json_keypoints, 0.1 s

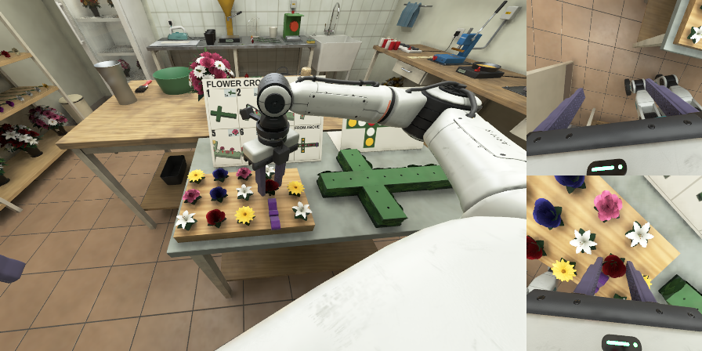R 429 -196 40, 0 0 -100, 17 -99 0, 48. L 352 308 175, 0 0 -100, 0 -100 0, 128. Base. Head -26 46. Camera 142 -35 431, 62 -30 -73, -44 -90 0
{"right": {"points": [428.6, -196.2, 160.5, 423.5, -162.5, 40.4, 434.8, -229.9, 40.5]}, "left": {"points": [352.3, 308.5, 294.9, 352.3, 234.5, 174.9, 352.2, 382.5, 174.9]}, "base": [0.0, 0.0, 0.000], "head": [-0.452, 0.811]}

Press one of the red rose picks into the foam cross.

{"right": {"points": [426.6, -200.1, 200.4, 422.2, -171.2, 80.3, 431.9, -229.3, 80.4]}, "left": {"points": [352.1, 308.6, 294.9, 352.2, 234.6, 174.9, 352.1, 382.6, 174.9]}, "head": [-0.451, 0.811]}
